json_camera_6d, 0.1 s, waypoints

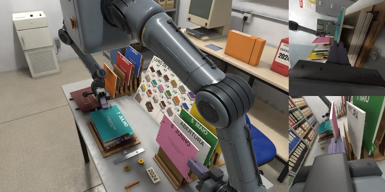R 170 238 749, -51 -42 75, 85 -10 52, 4. L -210 67 1134, 35 60 -72, -5 78 63, 5. Base. Camera 773, 0 -82 -57
{"right": {"position": [0.170, 0.238, 0.749], "rotation": [0.141, -0.902, -0.407, 0.851, -0.100, 0.515], "gripper": 0.004}, "left": {"position": [-0.210, 0.067, 1.134], "rotation": [-0.936, 0.183, -0.301, -0.049, 0.778, 0.626], "gripper": 0.005}, "base": [0.000, 0.000, 0.000]}

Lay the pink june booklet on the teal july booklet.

{"right": {"position": [0.180, 0.189, 0.715], "rotation": [0.177, -0.869, -0.462, 0.843, -0.108, 0.527], "gripper": 0.000}, "left": {"position": [-0.209, 0.070, 1.136], "rotation": [-0.933, 0.192, -0.303, -0.050, 0.766, 0.641], "gripper": 0.019}, "base": [0.000, 0.000, 0.000]}
